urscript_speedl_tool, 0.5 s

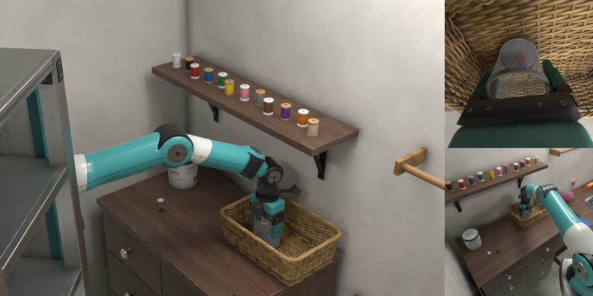R 133 1088 1504, 0 100 0, 64 0 -77, 79. Camera 1159, 0 48 88, 100 0 0

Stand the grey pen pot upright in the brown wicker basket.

speedl(in_tool([0.000, 0.000, 0.002, 0.00, -0.01, 0.00]), a=5)
rq_move(0)
